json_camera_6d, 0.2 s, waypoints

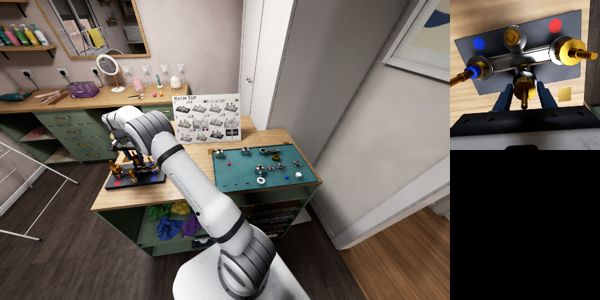R -463 41 795, 1 74 68, -100 3 -2, 46. Base. Head -31 43. Camera 657, 0 -74 -68
{"arm": {"position": [-0.463, 0.041, 0.795], "rotation": [0.039, 0.675, -0.737, -0.999, 0.033, -0.023], "gripper": 0.046}, "base": [0.000, 0.000, 0.000], "head": [-0.539, 0.745]}

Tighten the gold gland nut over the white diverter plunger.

{"arm": {"position": [-0.462, 0.042, 0.795], "rotation": [0.040, 0.674, -0.737, -0.999, 0.034, -0.023], "gripper": 0.030}, "base": [0.000, 0.000, 0.000], "head": [-0.537, 0.745]}
